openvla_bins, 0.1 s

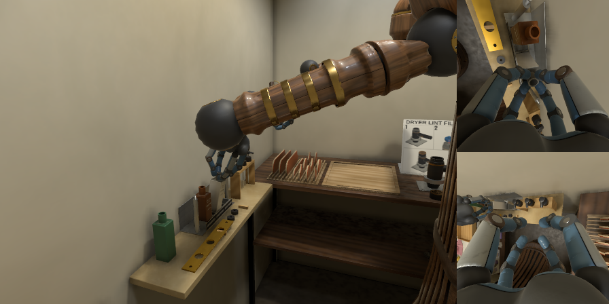R 200 -130 1392, -56 83 3, 77 50 39, 42, tips 0 -31 178, 31 0 179, 0 31 179, -31 0 179. L -32 79 1152, -38 86 33, -89 -25 -37, 19, tips 0 19 177, 19 0 178, 0 -20 178, -19 0 178. Base. Camera 552, -4 -96 -27

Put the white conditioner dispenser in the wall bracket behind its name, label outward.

128 128 128 128 128 128 56 128 128 128 128 128 128 128 128 128 128 128 128 126 129 128 128 129 125 5 128 128 128 128 128 128 128 128 128 128 128 128 128 128 128
